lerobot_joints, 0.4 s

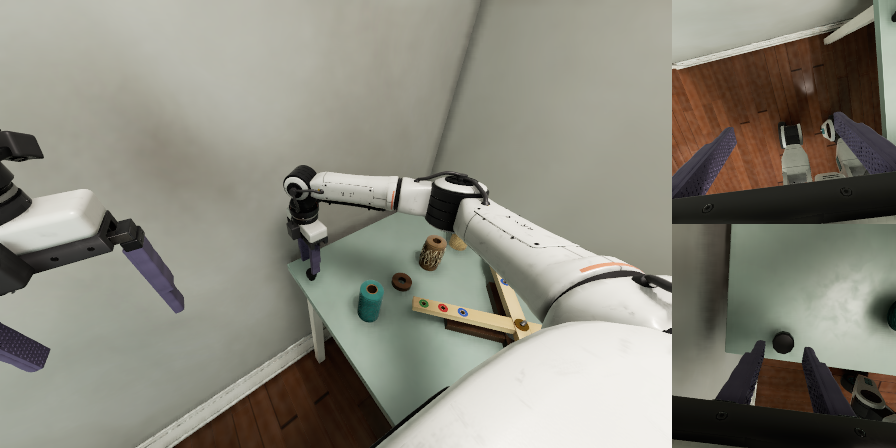R joints 77 30 -83 73 -101 87 -52, 554 -193 73, 0 0 -100, -100 -8 0, 49. L joints 119 36 -98 108 -65 92 -110, 399 130 297, 0 0 -100, 0 -100 0, 128. Torso joints 348. Base. Head -30 39. Camera 144 -43 568, 67 -39 -63, -50 -87 0
{"right_j1.pos": 76.5, "right_j2.pos": 30.2, "right_j3.pos": -82.5, "right_j4.pos": 73.1, "right_j5.pos": -101.2, "right_j6.pos": 87.3, "right_j7.pos": -52.2, "right_grip.pos": 38, "left_j1.pos": 119.1, "left_j2.pos": 35.8, "left_j3.pos": -98.2, "left_j4.pos": 107.6, "left_j5.pos": -64.9, "left_j6.pos": 91.7, "left_j7.pos": -109.6, "left_grip.pos": 100, "t1.pos": 348.0, "forward.pos": 0.0, "left.pos": 0.0, "turn_left.pos": 0.0, "pan.pos": -29.9, "tilt.pos": 39.2}

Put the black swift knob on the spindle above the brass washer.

{"right_j1.pos": 75.4, "right_j2.pos": 29.9, "right_j3.pos": -82.9, "right_j4.pos": 72.1, "right_j5.pos": -101.9, "right_j6.pos": 85.8, "right_j7.pos": -52.7, "right_grip.pos": 38, "left_j1.pos": 119.1, "left_j2.pos": 35.8, "left_j3.pos": -98.3, "left_j4.pos": 107.5, "left_j5.pos": -64.9, "left_j6.pos": 91.7, "left_j7.pos": -109.6, "left_grip.pos": 100, "t1.pos": 347.9, "forward.pos": 0.0, "left.pos": 0.1, "turn_left.pos": 0.0, "pan.pos": -29.8, "tilt.pos": 39.2}
